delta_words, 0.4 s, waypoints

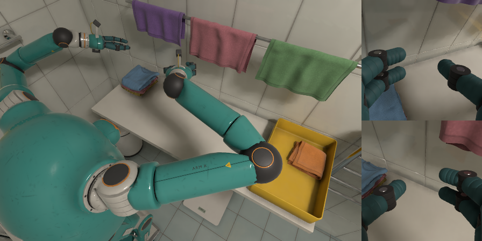R -11 506 647, 6 43 90, 100 -4 -4, 35, tips 0 -26 145, 12 26 146, -12 26 147. L -255 506 805, 87 37 32, 42 -24 -88, 34, tips 0 26 145, 12 -25 147, -12 -25 146. Base. Camera 1667, -2 79 61, 100 2 0

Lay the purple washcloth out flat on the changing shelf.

R left 20 up 39 away 43 tipaway 13 cw 1 tipleft 10 close 1t500500501i500499500m500499500 L right 5 up 38 away 29 tipaway 9 tipright 6 open 1t500500500i500500500m500501500 B500500500
